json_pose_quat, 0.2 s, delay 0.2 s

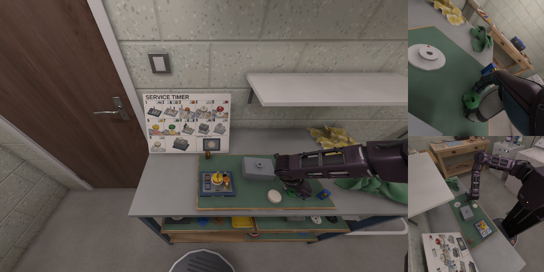R 445 -275 26, 0 0 -100, 10 -100 0, 40, tips 13 13 104, 20 65 106, 6 68 105, -8 34 56, -18 33 50. Base. Camera 131 17 573, 70 17 -70, 23 -97 0
{"arm": {"position": [0.445, -0.275, 0.026], "rotation": [0.002, 0.999, 0.048, 0.002], "gripper": 0.040, "thumb": [0.013, 0.013, 0.104], "index": [0.020, 0.065, 0.106], "middle": [0.006, 0.068, 0.105], "ring": [-0.008, 0.034, 0.056], "little": [-0.018, 0.033, 0.050]}, "base": [0.000, 0.000, 0.000]}

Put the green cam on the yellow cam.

{"arm": {"position": [0.445, -0.275, 0.025], "rotation": [0.001, 0.999, 0.048, 0.002], "gripper": 0.029, "thumb": [0.014, 0.024, 0.104], "index": [0.020, 0.058, 0.105], "middle": [0.005, 0.059, 0.104], "ring": [-0.008, 0.034, 0.055], "little": [-0.018, 0.033, 0.049]}}
